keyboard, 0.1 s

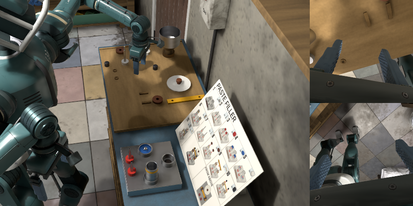R -227 837 567, 0 100 0, -30 0 -96, 110. L -30 1078 1294, -1 100 -1, -37 -1 -93, 64. Base. Camera 1227, 2 71 71, 100 -3 0

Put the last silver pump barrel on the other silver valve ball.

L> f2 w23
